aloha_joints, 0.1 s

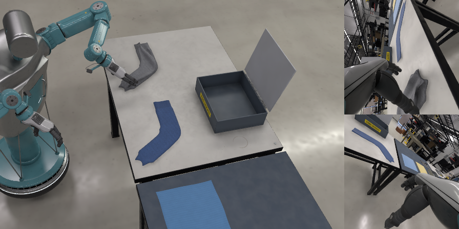R joints 157 72 -101 131 -88 88 -121, 466 -285 154, 0 0 -100, 100 -1 0, 93, tips 15 -7 124, 22 101 125, 4 101 125. L joints -48 128 74 131 51 -87 50, 562 251 51, 24 52 -82, -94 34 -5, 96, tips 15 12 123, 22 -106 124, 4 -106 126. Torso joints 115. Base. Camera 1169 -1028 1379, -18 64 -75, 94 33 6
[-0.838, 2.239, 1.292, 2.292, 0.882, -1.526, 0.881, 1.00, 0.015, 0.012, 0.123, 0.022, -0.106, 0.124, 0.004, -0.106, 0.126, 2.742, 1.264, -1.755, 2.289, -1.535, 1.541, -2.114, 0.97, 0.015, -0.007, 0.124, 0.022, 0.101, 0.125, 0.004, 0.101, 0.125, 0.115, 0.000, 0.000, 0.000]

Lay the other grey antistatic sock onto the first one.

[-0.846, 2.244, 1.275, 2.287, 0.869, -1.516, 0.891, 1.00, 0.015, 0.012, 0.123, 0.021, -0.106, 0.125, 0.004, -0.106, 0.125, 2.737, 1.266, -1.769, 2.293, -1.545, 1.530, -2.112, 0.97, 0.015, -0.007, 0.124, 0.021, 0.101, 0.125, 0.004, 0.100, 0.125, 0.119, 0.000, 0.000, 0.000]
